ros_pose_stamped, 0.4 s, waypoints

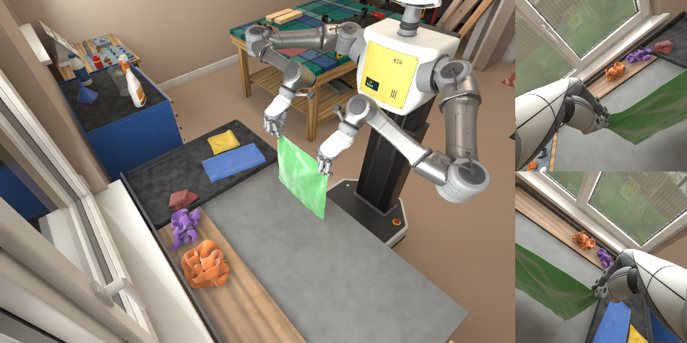R 577 -119 324, 0 0 -100, 100 1 0, 0, tips 17 44 136, 26 53 135, 6 51 135, -11 52 131. L 574 136 324, 0 0 -100, -100 -1 0, 0, tips 17 -43 135, 26 -54 136, 7 -54 136, -11 -51 132. Base. Camera 1138 607 1061, -37 -59 -72, -81 59 -7
right_pose: {position: {x: 0.5766, y: -0.1187, z: 0.3236}, orientation: {x: -0.703, y: -0.711, z: -0.001, w: 0.002}}
right_gripper: {position: 0.0000}
right_thumb: {thumb_x: 0.0174, thumb_y: 0.0443, thumb_z: 0.1356}
right_index: {index_x: 0.0258, index_y: 0.0529, index_z: 0.1353}
right_middle: {middle_x: 0.0060, middle_y: 0.0511, middle_z: 0.1353}
right_ring: {ring_x: -0.0110, ring_y: 0.0516, ring_z: 0.1310}
left_pose: {position: {x: 0.5737, y: 0.1364, z: 0.3242}, orientation: {x: -0.710, y: 0.704, z: -0.001, w: 0.000}}
left_gripper: {position: 0.0000}
left_thumb: {thumb_x: 0.0171, thumb_y: -0.0426, thumb_z: 0.1352}
left_index: {index_x: 0.0265, index_y: -0.0538, index_z: 0.1357}
left_middle: {middle_x: 0.0069, middle_y: -0.0538, middle_z: 0.1360}
left_ring: {ring_x: -0.0112, ring_y: -0.0514, ring_z: 0.1315}
base: {forward: 0.0000, left: 0.0000, turn_left: 0.000}

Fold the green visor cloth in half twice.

right_thumb: {thumb_x: 0.0202, thumb_y: 0.0695, thumb_z: 0.1258}
right_index: {index_x: 0.0221, index_y: 0.0409, index_z: 0.1306}
right_middle: {middle_x: 0.0063, middle_y: 0.0453, middle_z: 0.1325}
left_pose: {position: {x: 0.5738, y: 0.1365, z: 0.3242}, orientation: {x: -0.710, y: 0.704, z: -0.001, w: 0.000}}
left_thumb: {thumb_x: 0.0200, thumb_y: -0.0667, thumb_z: 0.1257}
left_index: {index_x: 0.0215, index_y: -0.0398, index_z: 0.1296}
left_middle: {middle_x: 0.0063, middle_y: -0.0478, middle_z: 0.1322}
base: {forward: -0.0001, left: 0.0000, turn_left: 0.000}
